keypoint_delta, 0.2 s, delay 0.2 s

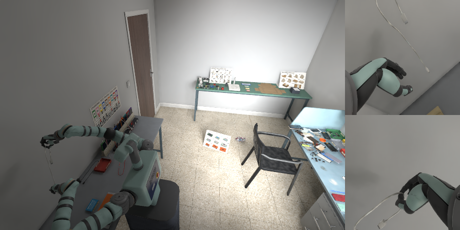R -821 766 788, -45 84 -28, -88 -39 26, 0, tips 15 32 90, 16 43 92, 6 38 54. L -735 1002 626, -33 94 8, 92 34 -20, 28, tips 12 -18 104, 17 -59 105, 4 -60 105. Base. Camera 2147, -1 55 83, 100 1 0

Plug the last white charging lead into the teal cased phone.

R501500502499500499499500499t501504498i501496498m500500500 L501500501503501499495498501t500500500i500500500m499499500 B496430500
